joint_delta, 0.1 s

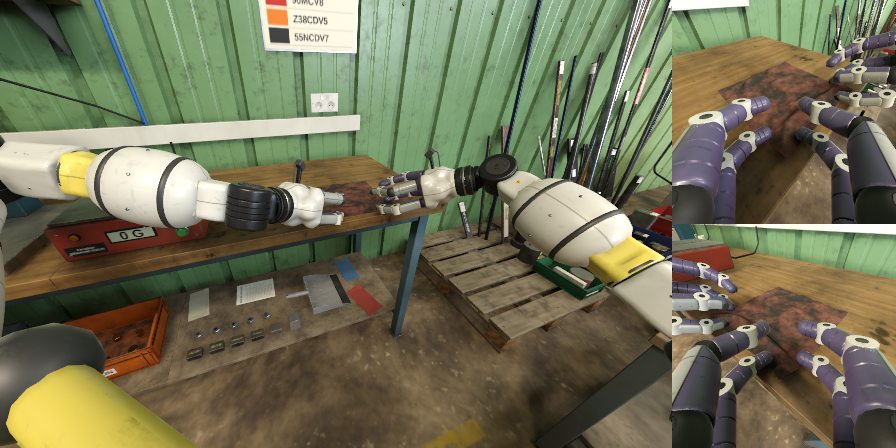R joints 84 9 -66 57 -62 54 -141, 932 191 904, 11 91 -39, 99 -12 0, 46, tips 29 -36 235, 29 36 235, -29 35 234, -29 -35 234. L joints 125 60 -121 133 -150 61 1, 796 346 904, 92 -7 -39, -7 -100 0, 46, tips 29 36 235, 29 -36 235, -29 -35 235, -29 35 235. Torso joints 374. Camera 169 36 1259, 78 34 -53, 40 -91 0

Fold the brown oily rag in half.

R500500500499500501499499t500500500i500500499m500500500r500501500 L500501500502501501499501t500500500i500500500m500500499r500500500
